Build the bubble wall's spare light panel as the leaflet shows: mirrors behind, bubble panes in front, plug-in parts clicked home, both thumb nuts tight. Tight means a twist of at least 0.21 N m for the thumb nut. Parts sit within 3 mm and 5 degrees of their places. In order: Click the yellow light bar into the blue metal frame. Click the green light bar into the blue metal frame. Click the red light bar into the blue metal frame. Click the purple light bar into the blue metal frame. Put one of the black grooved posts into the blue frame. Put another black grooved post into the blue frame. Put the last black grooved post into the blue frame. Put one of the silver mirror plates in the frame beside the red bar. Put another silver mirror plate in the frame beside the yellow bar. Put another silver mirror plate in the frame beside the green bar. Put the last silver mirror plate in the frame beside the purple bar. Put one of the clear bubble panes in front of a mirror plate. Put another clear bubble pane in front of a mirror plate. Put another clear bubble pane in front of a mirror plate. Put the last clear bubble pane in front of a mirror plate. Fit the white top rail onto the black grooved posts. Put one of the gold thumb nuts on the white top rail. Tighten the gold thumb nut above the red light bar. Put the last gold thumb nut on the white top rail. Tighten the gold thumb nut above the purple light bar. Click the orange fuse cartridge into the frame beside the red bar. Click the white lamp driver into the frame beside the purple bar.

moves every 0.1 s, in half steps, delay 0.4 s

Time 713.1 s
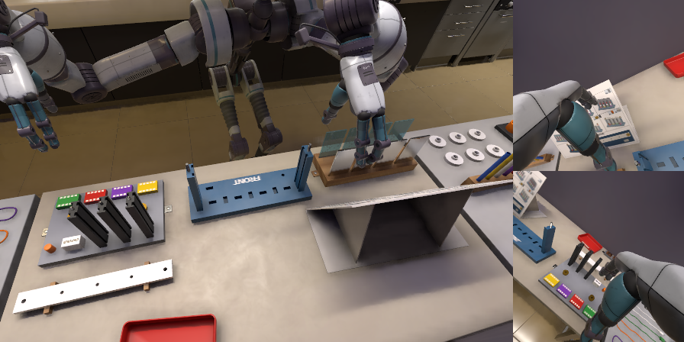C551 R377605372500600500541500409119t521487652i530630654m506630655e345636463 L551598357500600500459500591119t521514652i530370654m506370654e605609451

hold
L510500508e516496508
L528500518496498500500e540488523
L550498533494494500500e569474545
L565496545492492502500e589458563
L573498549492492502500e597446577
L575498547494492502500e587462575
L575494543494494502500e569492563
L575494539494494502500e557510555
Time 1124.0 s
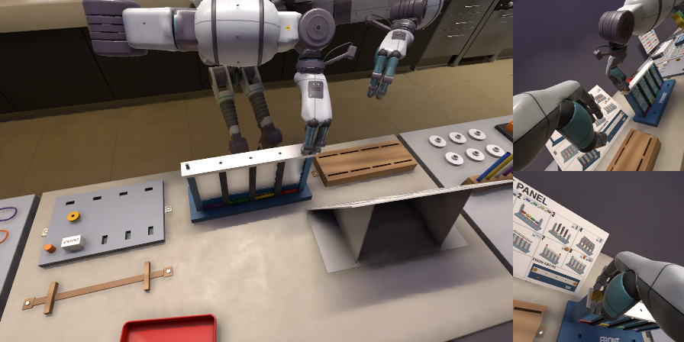C551 R537617372500600497497497400020t522537653i530580655m505575654e422564407 L587605414483589458533545583031t521468653i530417655m506416655e666592553

R500498502500526500500t504521494i499486496m500492497
R500500500500526500500t506523492i499484495m500491496
R498500502500522502500t507526491i499483494m500490496
R498498502500518502500
R498498502500514500500t509525491
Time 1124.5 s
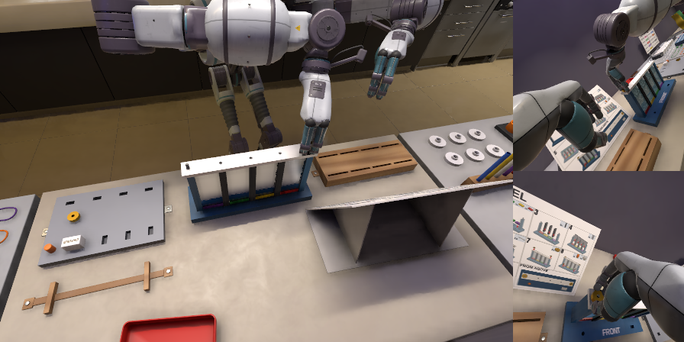C551 R537617372500600497478497402020t519537653i530579654m506576654e427562406 L587605414483589458533545583031t521468653i530417655m506416655e666592553

R498498502500510500500t510525492
R498498502500508500500
Rt512526491
hold
hold
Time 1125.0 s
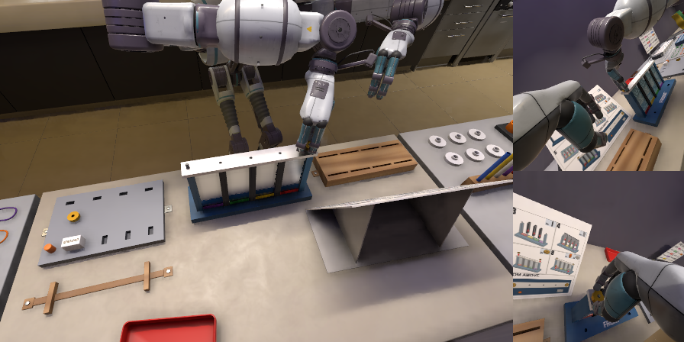C551 R538617372499600497462497407018t516538652i531578654m505576654e433560406 L587605414483589458533545583031t521468653i530417655m506416655e666592552

Rt513526491
hold
Rt514526491
hold
Rt515526491
hold
hold
Rt516526491i498483494
hold
hold
Rt517527491
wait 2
Rt518527490
hold
R498500502
Rt502522492i498482494m501490496
Rt495518494
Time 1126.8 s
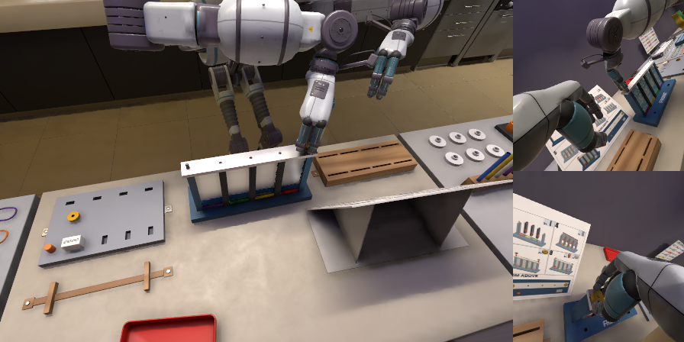C551 R537617372499600497461497408018t517538652i531578654m505575654e433560406 L587605414483589458533545583031t521468653i530417655m506416655e666592552

Rt490512496m502489495
hold
Rt488512496
hold
Rt486513496
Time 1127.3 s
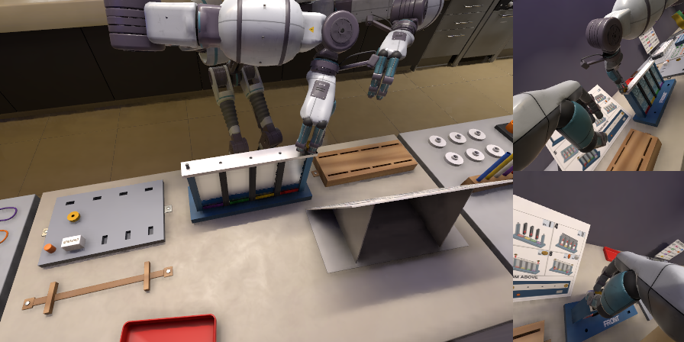C551 R538617371499600497460497408008t537547650i530576654m505575654e434560406 L587605414483589458533545583031t521468653i530417655m506416655e666592552

hold
Rt493511497i499486495
R496500508t494505499i500494498m501495498
Rt500500499i500501500m500501500
hold
Rt499499500i499500500
Rt498498501m500500499
Rt498497500i500499499m500501499
Rt495492501i500503499m500507500
Rt489484503i500508499m501512500
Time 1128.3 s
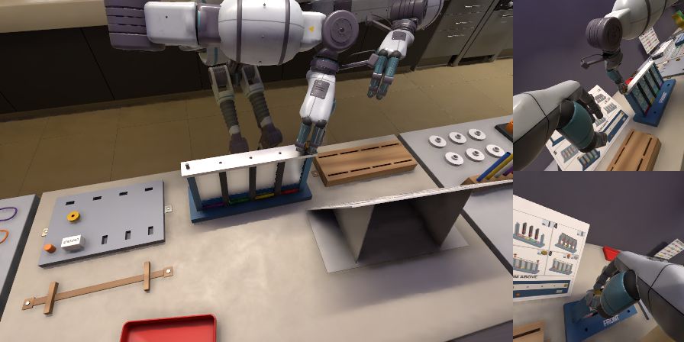C551 R538617372499600497460497408012t539546650i530580655m505577655e434560406 L587605414483589458533545583031t521468653i530417655m506416655e666592552

Rt487479503i499511499m501511500
Rt488487502i500507500
Rt493496501i500501501
Rt497502500
Rt499502500
hold
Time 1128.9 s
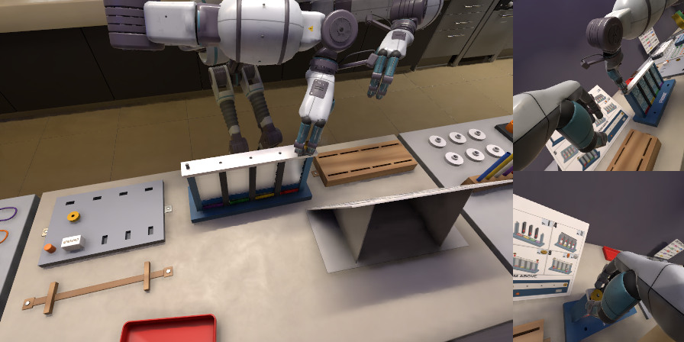C551 R537617372499600497460497408043t527526653i530590654m506589654e434560406 L587605414483589458534545583031t521468653i530417655m506416655e666592552

hold
R500486500
R496472500
R482462502500496500500e480492508
R462462507500492500500e458496509
R440472513500490500500e432500515
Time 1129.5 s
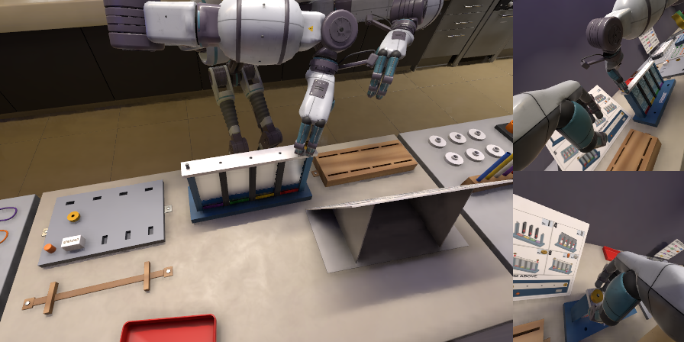C551 R537617372499600497460497408044t522526653i530590655m506590654e434560406 L587605414483589458533545583031t521468653i530417655m506416655e666592552

R422482519500486500500e412508521
R406488519500482500500e394518527
R398488519500482500500e384524534
R396490519502482500500e383532538
R396490517502482502500e387538542
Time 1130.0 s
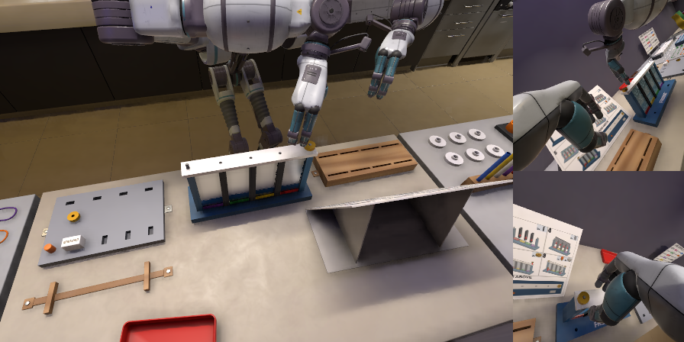C551 R530608374499600497465497406044t522526653i530590655m506590654e425558409 L587605414483589458533545583031t521468653i530417655m506416655e666592553

R400492509502484500500e393542547
R402500499502484500500e399548549
R400502487502486500500e405554549
R398504479500488500500e411558553
R400508477500488502500e419560553
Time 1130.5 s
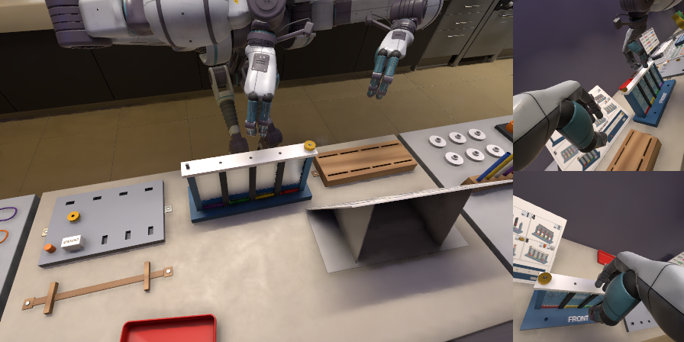C551 R500605379500600496483496402044t522526653i530590655m506590654e388568421 L587605414483589458533545583031t521468653i530417655m506416655e666593553

R402508479502488502500
R402508481500488500500
R400510485500488500500
R398506483500488500500
R398504477500488500500
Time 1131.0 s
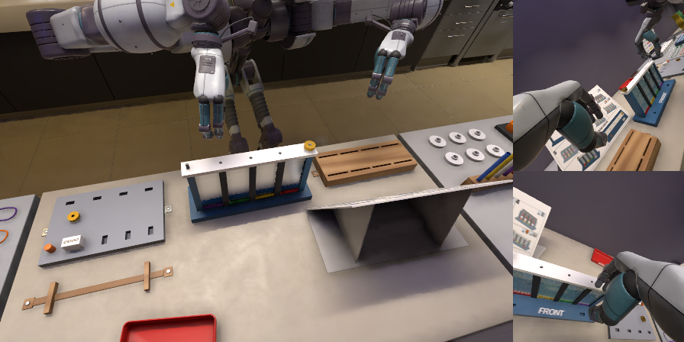C551 R475606375500600497495497400044t522526653i530590655m506590654e368581432 L587605414483589458533545583031t521468653i530417655m506416655e666592553

R396506475500488500500
R396510477500488500500
R400518475500490500500
R406526469500492500500
R412538465500494500500
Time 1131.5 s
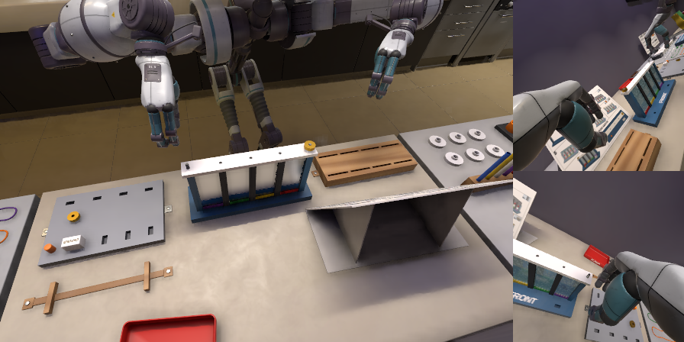C551 R445608369500600497508497400044t522526653i530590655m506590654e349600452 L587605414483589458533545583031t521468653i530417655m506416655e666592553

R416546463500496500500
R414550463498496502500
R414550465498496502500e484526536
R416552463500496500500
R419550461500496500500
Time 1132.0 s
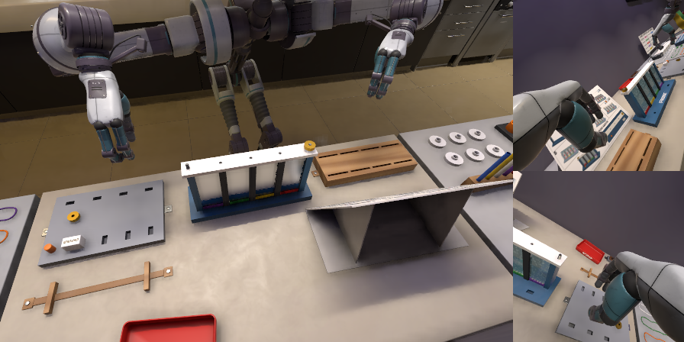C551 R421614362501600497516497401044t522526653i530590655m506590654e343610461 L587605414483589458533545583031t521468653i530417655m506416655e666592553

R417548459498496500500
R415550459498496500500
R417550461
R424550465498498500500
R440556475498496502500
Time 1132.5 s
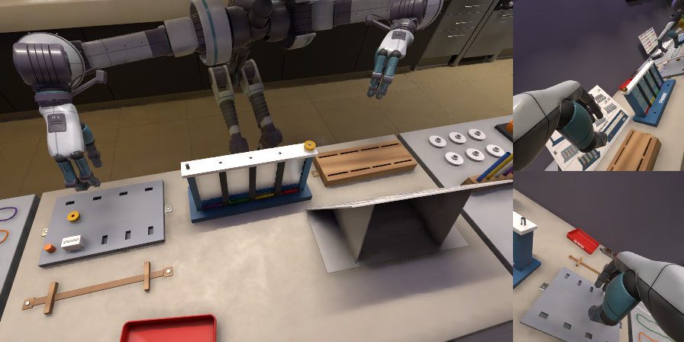C551 R398628351501600498520498402044t522526653i530590655m506590654e339617469 L587605414483589458533545583031t521468653i530417655m506416655e666592553

R458558485
R478554494
R494544500e496502514
R500530504
R502520504
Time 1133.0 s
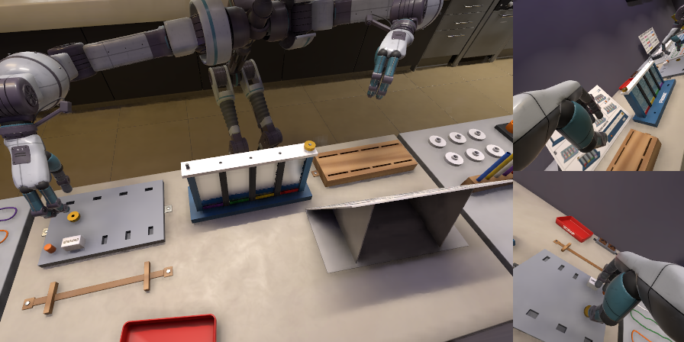C551 R376644341501600498524497403044t522526653i530590655m506590654e338621473 L587605414483589458533545583031t521468653i530417655m506416655e666592552

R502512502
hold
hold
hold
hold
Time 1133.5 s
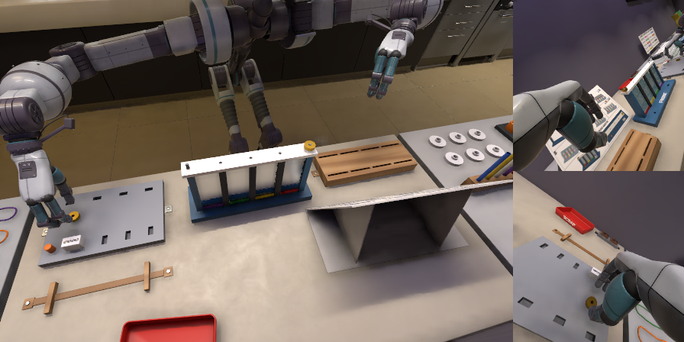C551 R375653341500600497524497403044t522526653i530590655m506590654e338622475 L587605414483589458533545583031t521468653i530417655m506416655e666592553

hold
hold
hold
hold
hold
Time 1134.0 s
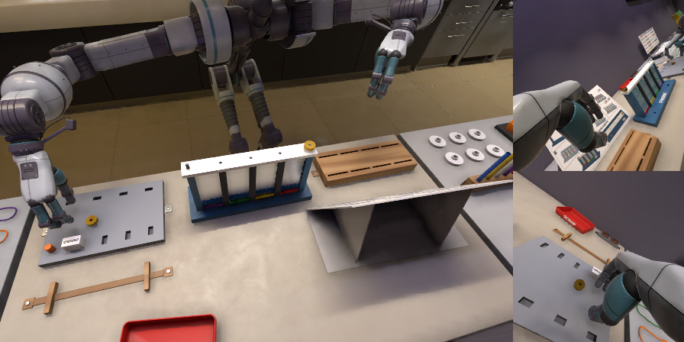C551 R375653341500600497524497403044t522526653i530590655m506590654e338622475 L587605414483589458533545583031t521468653i530417655m506416655e666592553

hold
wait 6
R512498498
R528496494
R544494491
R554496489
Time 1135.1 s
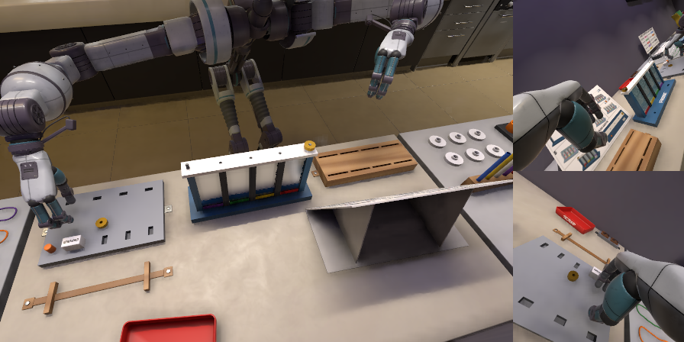C551 R375653341501600497524497403044t522526653i530590655m506590654e338622475 L587605414483589458533545583031t521468653i530417655m506416655e666592553

R560502487
R558508487
R548512489
R534514492
R522512494
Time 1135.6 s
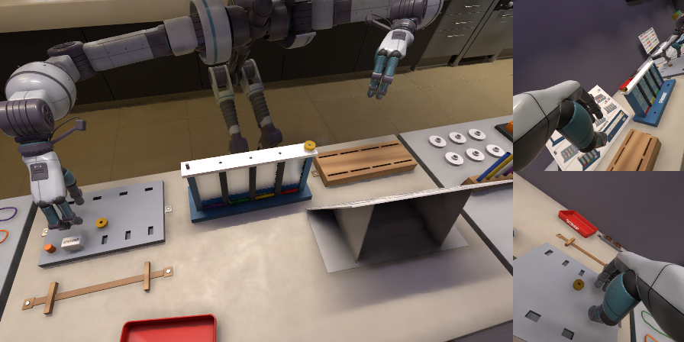C551 R384652340500600497524497403044t522526653i530590655m506590654e339620472 L587605414483589458533545583031t521468653i530417655m506416655e666592553

R514506496
R510504498
hold
hold
hold
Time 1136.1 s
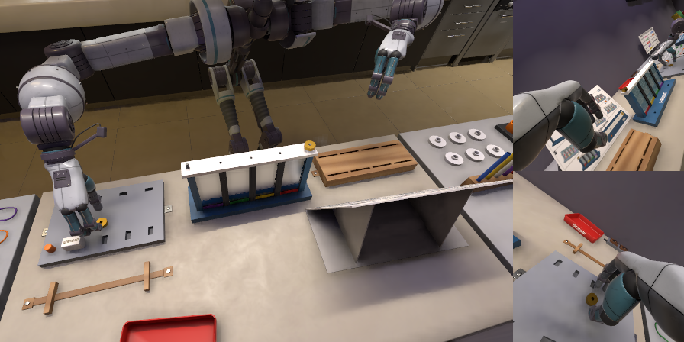C551 R395655337500600497524497403044t522526653i530590655m506590654e341616466 L587605414483589458534545583031t521468653i530417655m506416655e666592553

hold
R500510500
R502520500t500501500i500499500m500499501
R502522502t500503500i500498500m500500501
R500518502t500506499i500496499m500499500
R500512500t499500500i501500500
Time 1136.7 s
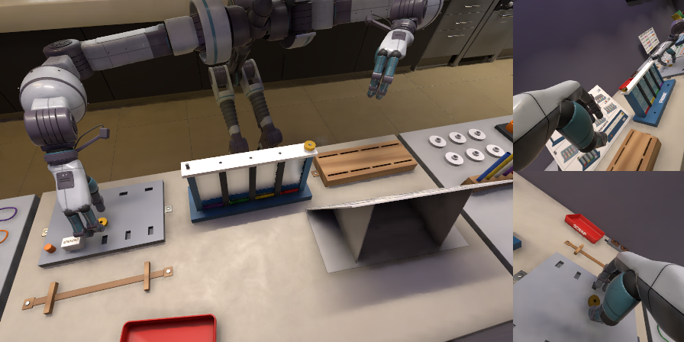C551 R396655337501600497524497403044t522526653i530590655m506590654e341616466 L587605414483589458533545583031t521468653i530417655m506416655e666592553

R500508500i500501500m500499500
R500506500
Rt500499500
hold
Rt500504500i500497500m500496500
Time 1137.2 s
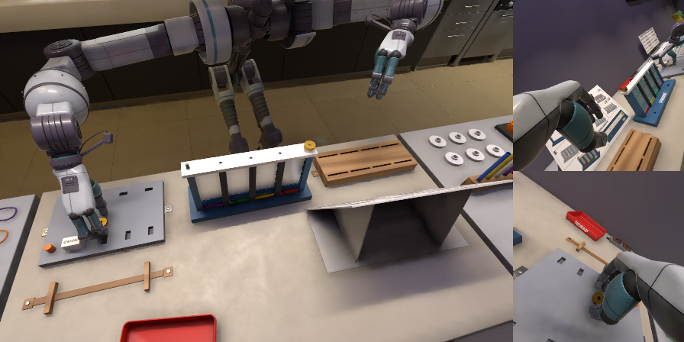C551 R397660337501600497524497403039t522529653i530587654m506589654e341616467 L587605414483589458533545583031t521468653i530417655m506416655e666592553

Rt500505500i500496500m500495500
Ri500496500m500495500
Rt500504500i500496500m500495500
Rt500504500i500496500m500495500
Rt500504500i500496500m500495500
Rt500504500i500496500m500495500
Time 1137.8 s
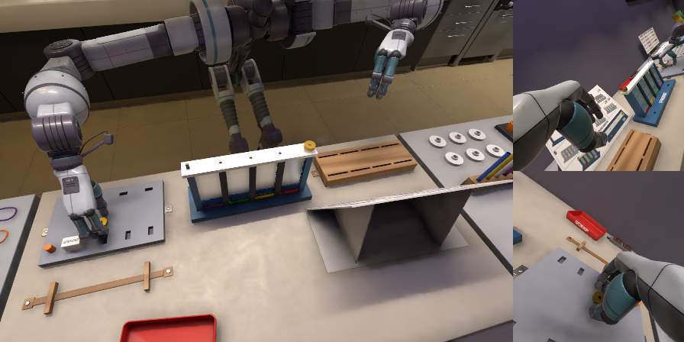C551 R397661337501600497524497403035t521530653i530586654m506586655e341617467 L587605414483589458533545583031t521468653i530417655m506416655e666592553

Rt500501500i500496500m500499500
Rt500499500i500496500
Ri500495500
Rt500502499i500499500m500498499
Rt501509498i500497499m500496499
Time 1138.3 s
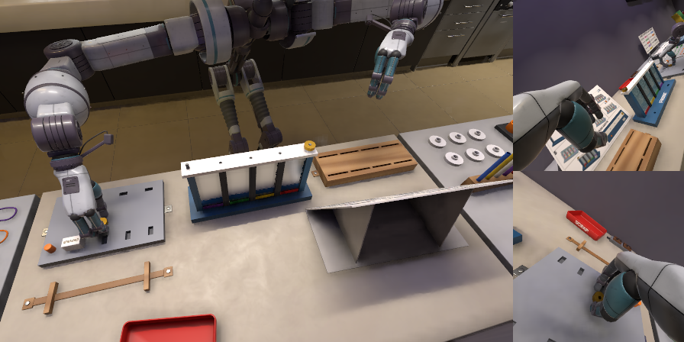C551 R397661337501600497524497403024t521535653i530580654m506579655e341616467 L587605414483589458533545583031t521468653i530417655m506416655e666592553

Rt501515496i500494497m500495498
Rt501518496i500491497m500494498
hold
R500496498m500493498
R500486498
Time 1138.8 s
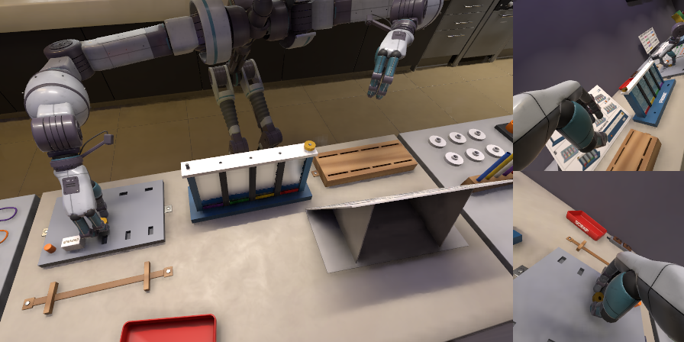C551 R397661337501600497524497403021t522536653i530576654m506579655e341617467 L587605414483589458533545583031t521468653i530417655m506416655e666592553

R502472500m501493497
R506460502
R516448506500498500500
R526436510500496500500
R534432512500494500500
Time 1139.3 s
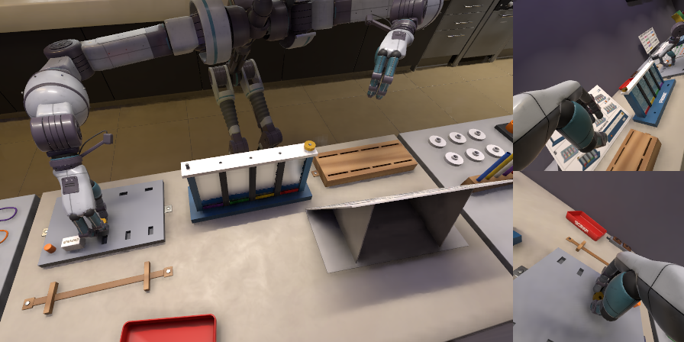C551 R397660337501600497524497403019t522538653i530575654m505579655e341616466 L587605414483589458533545583031t521468653i530417655m506416655e666592553

R538430515500494500500
R542430515502494500500
R546428517502494500500
R548428515502492500500
R548428513500492500500
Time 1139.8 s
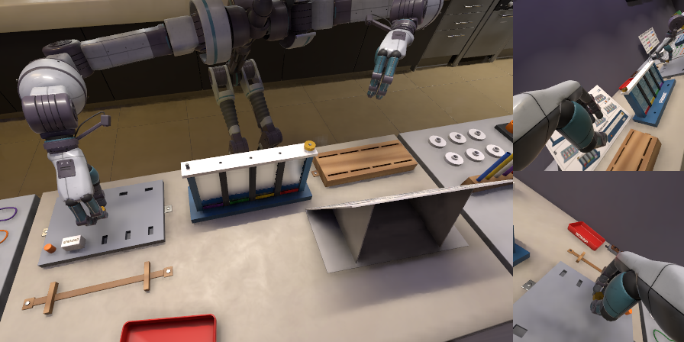C551 R402645339501600496526496404019t522538653i530575654m506579655e341615464 L587605414483589458533545583031t521468653i530417655m506416655e666592553

R550432511500492500500
R554436511500492500500
R560440511502490500500e518472468
R562442509500490500500e520472466
R564450511500490500500e520470468
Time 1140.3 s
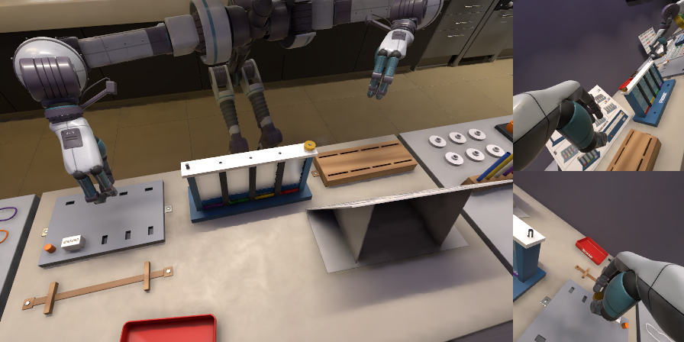C551 R414626343501600497533497406019t522538653i530575654m506579655e344609459 L587605414483589458533545583031t521468653i530417655m506416655e666592553

R566456513500490498500
R566470515502490498500
R568480515500492500500
R570490515500492500500
R568498517500492500500
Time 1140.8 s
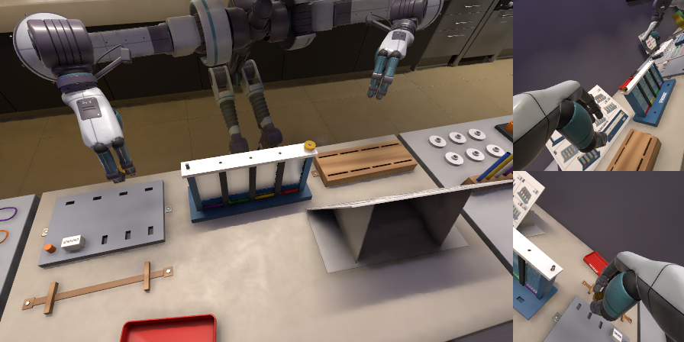C551 R430609346501600497541497409019t522538653i530575654m506579655e349600450 L587605414483589458533545583031t521468653i530417655m506416655e666592552

R564502517500494500500
R562504515500494498500
R552508513
R540516509500496500500
R524520506e506506490
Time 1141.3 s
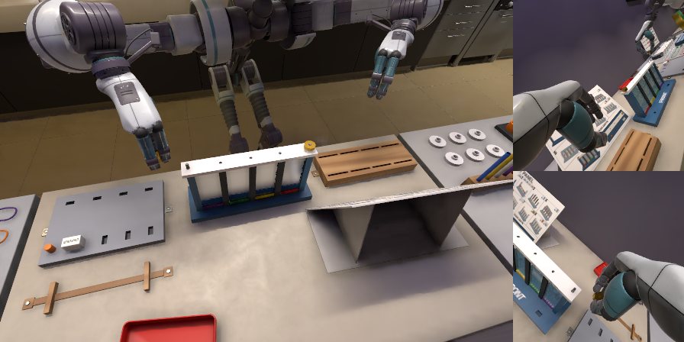C551 R449605350501600497548497412019t522538653i530575654m506579655e355593444 L587605414483589458533545583031t521468653i530417655m506416655e666592552

R510520504
R500518502
R498512502
R500506502500500498500
R502504500
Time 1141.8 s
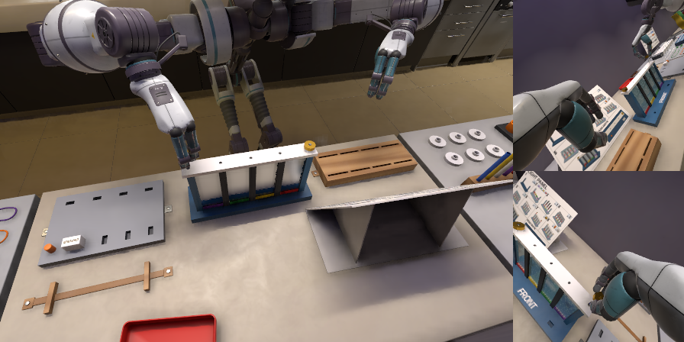C551 R462608353501600497552497414019t522538653i530575654m506579655e358590440 L587605414483589458533545583031t521468653i530417655m506416655e666592553

hold
hold
Rt499514496m500492497
hold
hold
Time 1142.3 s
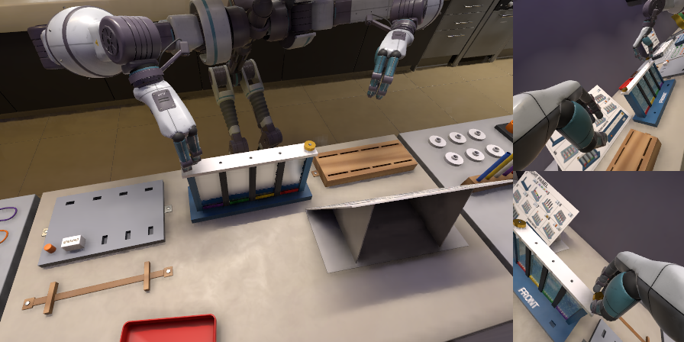C551 R462611354502600497551497414019t522538653i530575654m506579655e357592441 L587605414483589458533545583031t521468653i530417655m506416655e666592553

R500500500
R498502500
R498506500
R498508502
R500506502
R500506500
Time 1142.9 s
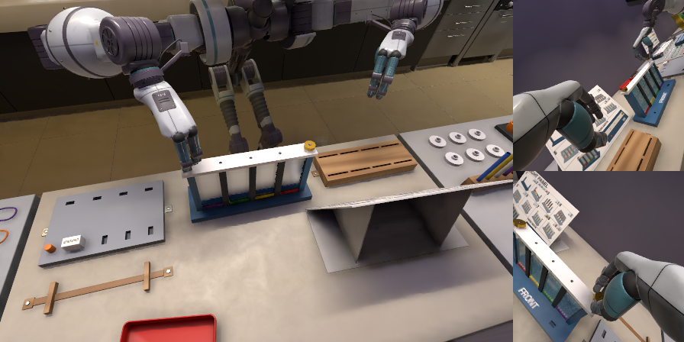C551 R462611353502600497551497414019t521538653i530575654m505579655e357592441 L587605414483589458533545583031t521468653i530417655m506416655e666592553

hold
R500502498
hold
R500502500
hold
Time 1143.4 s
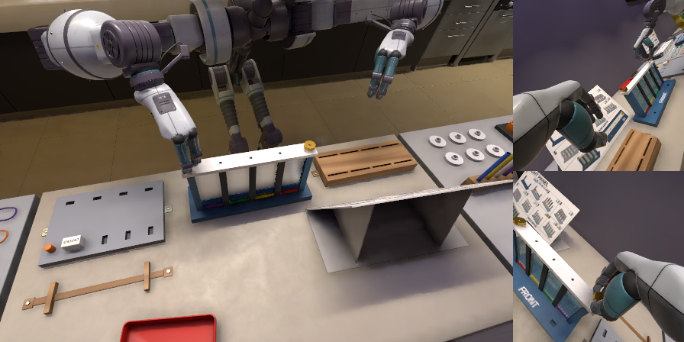C551 R461613354502600497551497414019t521538653i530575654m505579655e357592441 L587605414483589458533545583031t521468653i530417655m506416655e666592553

hold
hold
R500502500
R500504500
R500508500
